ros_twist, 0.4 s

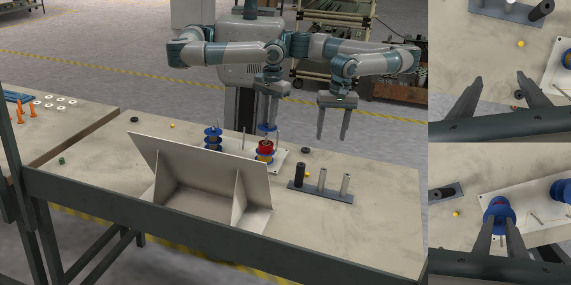R 553 143 178, 0 0 -100, -57 -82 0, 23. L 528 368 140, 0 0 -100, 15 -99 0, 72. Base. Camera 1822 189 787, -86 -16 -48, -20 98 2

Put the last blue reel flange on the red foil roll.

right_twist: {linear: {x: -0.001, y: 0.001, z: -0.014}, angular: {x: 0.00, y: 0.00, z: 0.00}}
right_gripper: {position: 0.013}
left_twist: {linear: {x: 0.000, y: 0.000, z: 0.000}, angular: {x: 0.00, y: 0.00, z: 0.00}}
left_gripper: {position: 0.072}
cmd_vel: {linear: {x: 0.000, y: 0.000}, angular: {z: 0.000}}
